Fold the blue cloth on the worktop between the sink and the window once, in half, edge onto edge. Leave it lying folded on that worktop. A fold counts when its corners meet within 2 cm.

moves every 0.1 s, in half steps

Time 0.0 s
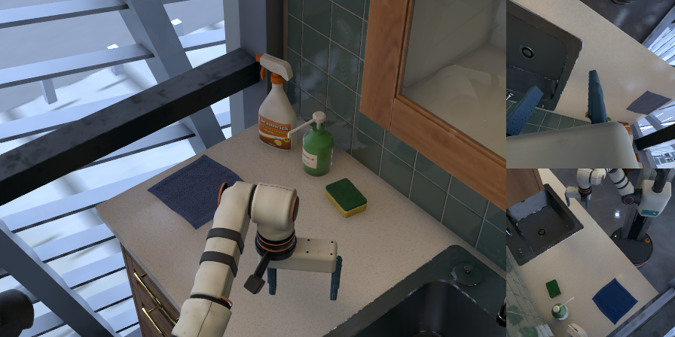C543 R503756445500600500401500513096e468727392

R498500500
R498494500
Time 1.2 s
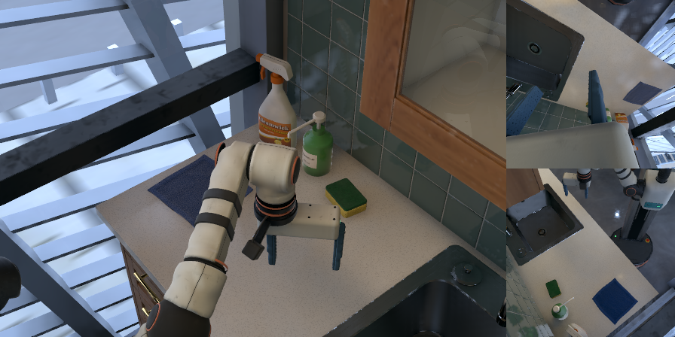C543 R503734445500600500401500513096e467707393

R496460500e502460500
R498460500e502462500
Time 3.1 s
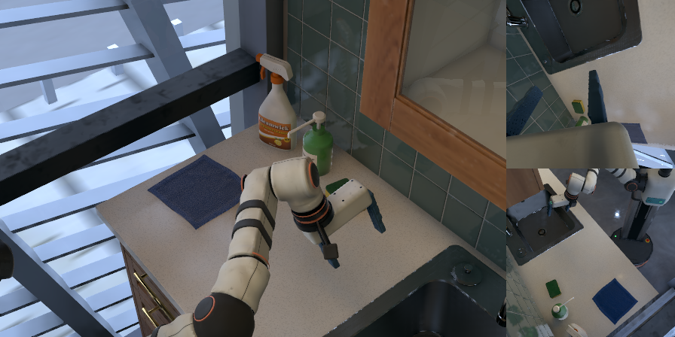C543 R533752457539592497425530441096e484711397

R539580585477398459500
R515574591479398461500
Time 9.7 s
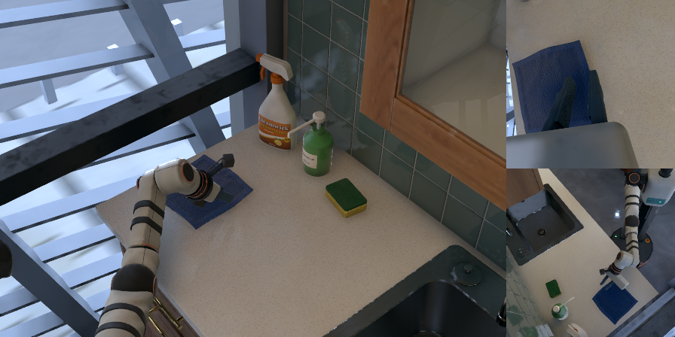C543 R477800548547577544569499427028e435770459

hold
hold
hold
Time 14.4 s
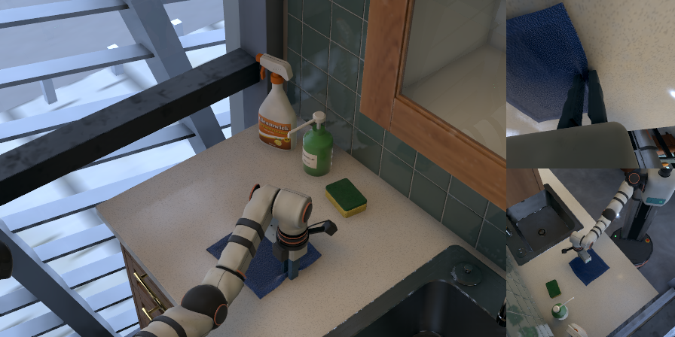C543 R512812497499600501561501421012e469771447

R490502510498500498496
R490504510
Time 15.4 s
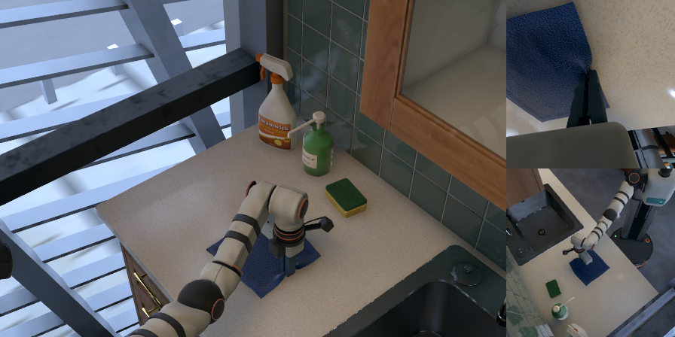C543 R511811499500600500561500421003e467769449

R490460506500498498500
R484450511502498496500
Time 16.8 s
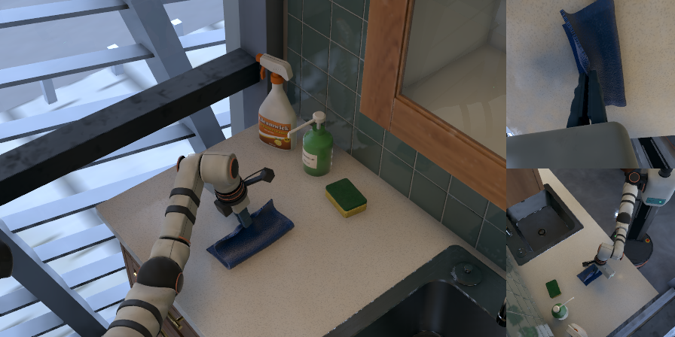C543 R487802528521596518565499424003e447765459

R494536506
R496522502
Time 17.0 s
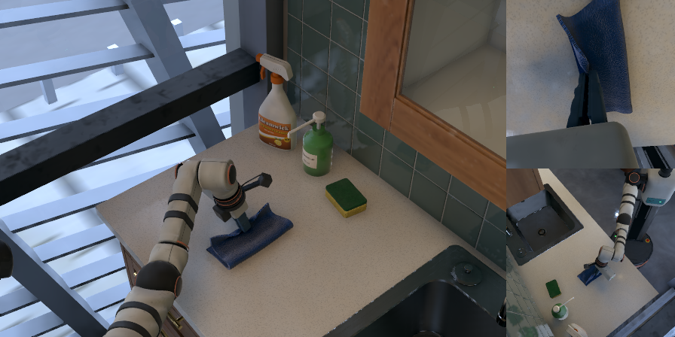C543 R487806529522596518566499424003e447767459

R496510498
hold
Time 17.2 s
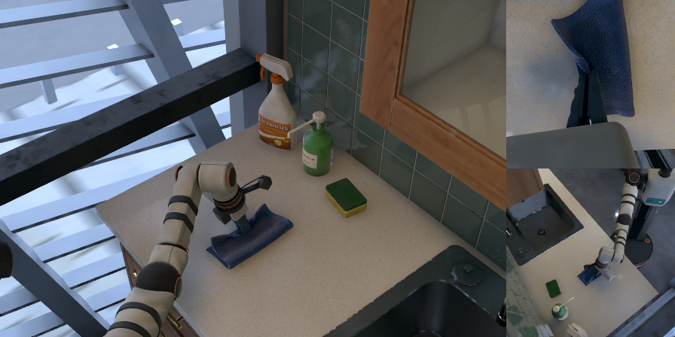C543 R487808529522596519566499425003e447768458

hold
R498498498
R498498498502500500510
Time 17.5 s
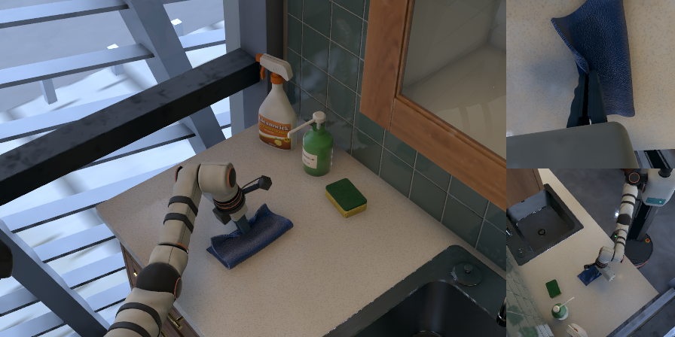C543 R487808529522596519566499425003e447768458

R500496498502502500507
R500496498502502500515
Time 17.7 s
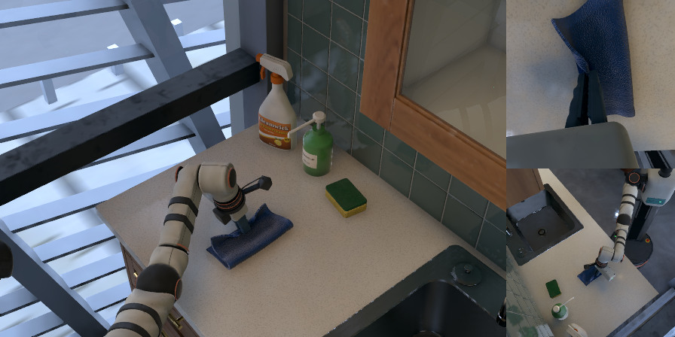C543 R487807529522596519565500424011e447769458

R500496498
R498494500504500502511
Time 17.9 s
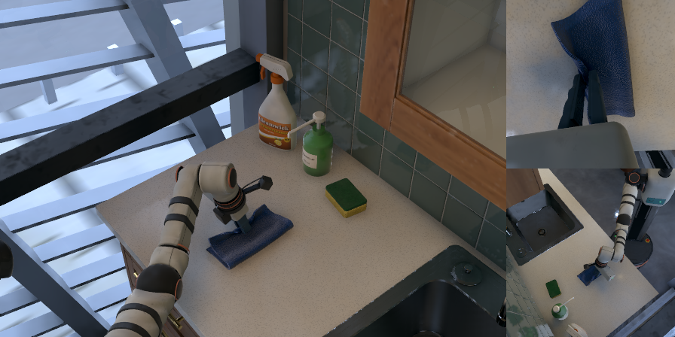C543 R487807529522596520565501424018e447769458

R494488504506498504500
R490480504508498506508
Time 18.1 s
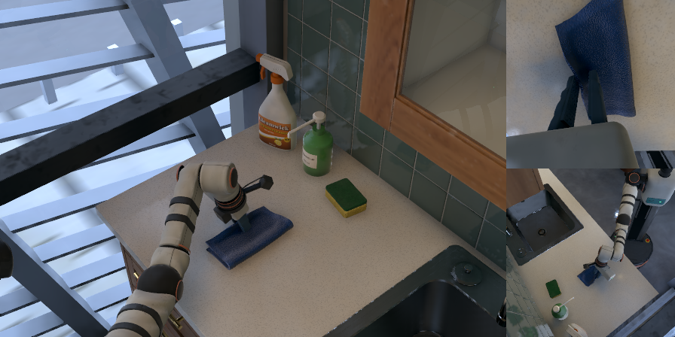C543 R487806530520595522565503424022e447769458

R494466500510498508500
R502456494512498510530
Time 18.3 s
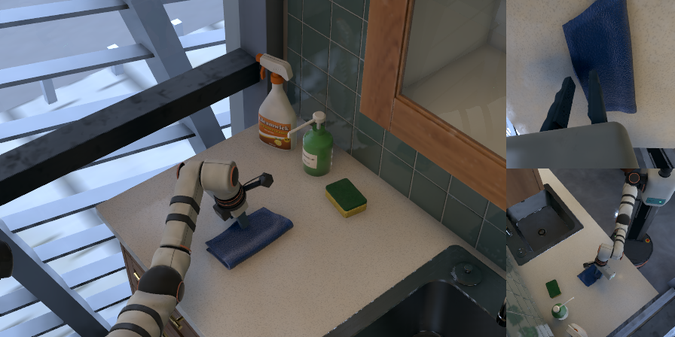C543 R486803530517595526566508425030e448770458

R510452486502498510500
R517454479492500508540
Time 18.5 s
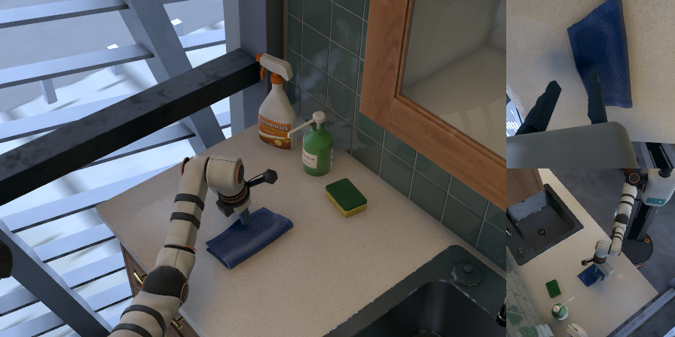C543 R487798529513595527566512426060e450768457

R527458469486500508535
R535464461486500508521
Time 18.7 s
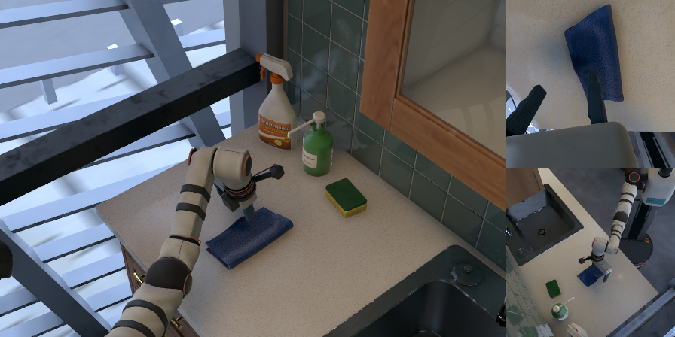C543 R490793526511597522566510425095e453762458

R539472461490500506500
R535480465492500504500
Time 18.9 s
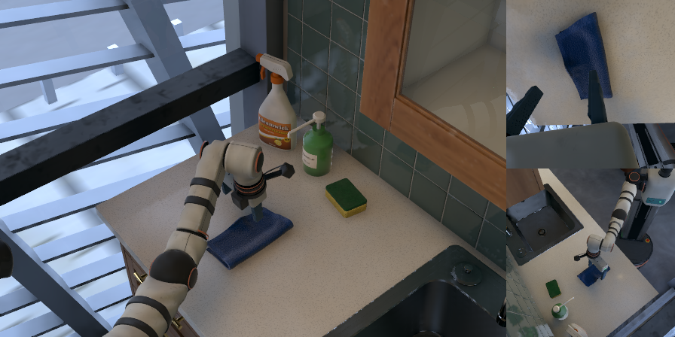C543 R495790522508598518565509425096e456758458

R525488473494500502500
R517492481496500500500
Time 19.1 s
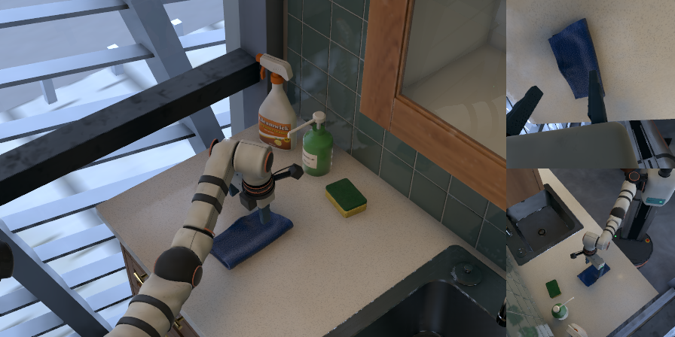C543 R498789519507598516565508425096e458755457

R508496490498502500500
hold
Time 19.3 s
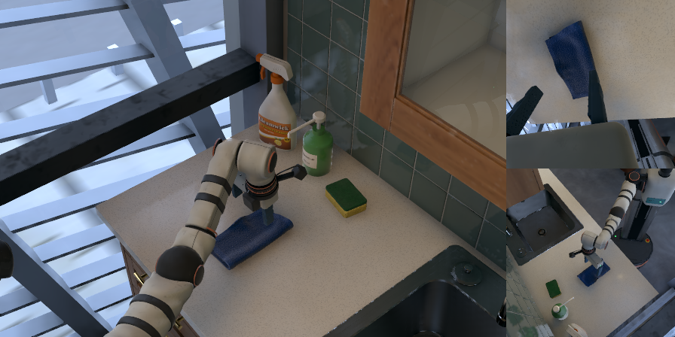C543 R500788518507599515565507424096e458754457

R496498498500500500500
hold
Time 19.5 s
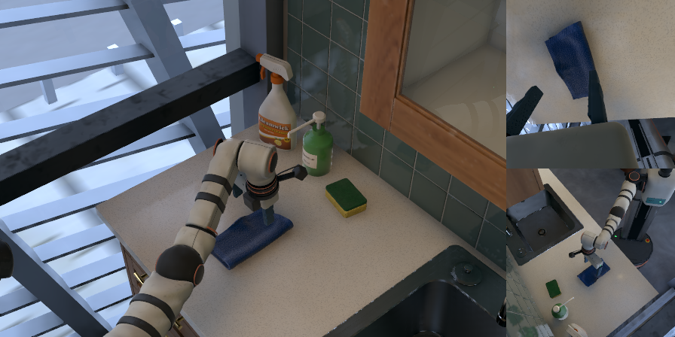C543 R500789518507599515565507424096e458754457

hold
hold
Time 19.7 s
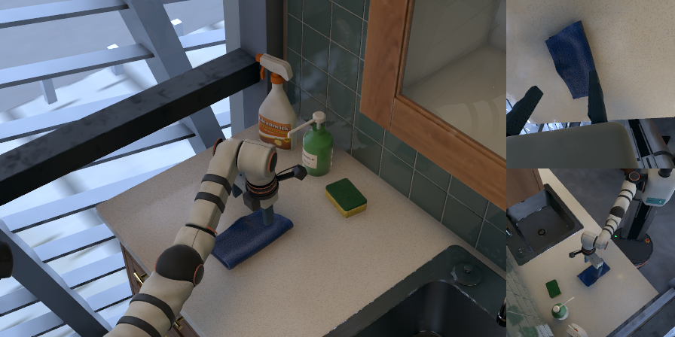C543 R500788518507599515565507424096e458754457

hold
hold
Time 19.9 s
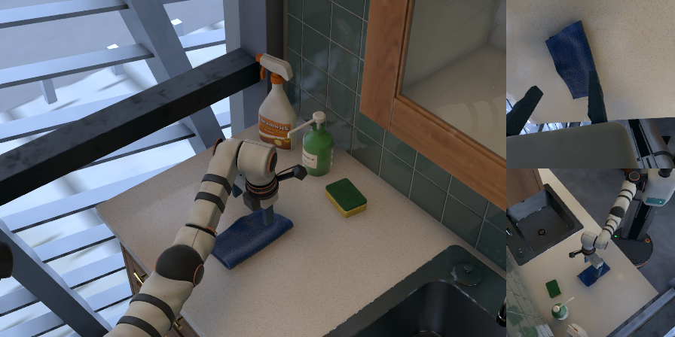C543 R500788518507599515565507424096e458754457

hold
hold
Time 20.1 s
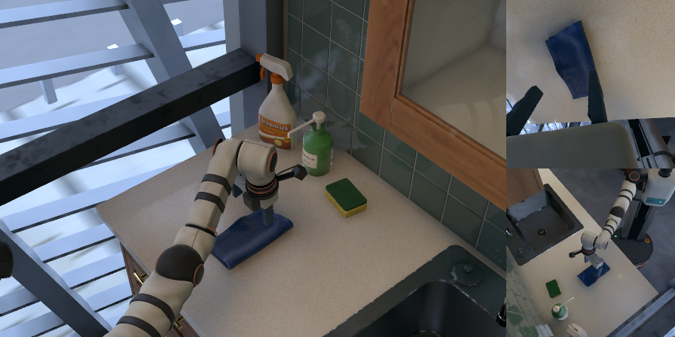C543 R500788518507599515565507424096e458754457

done
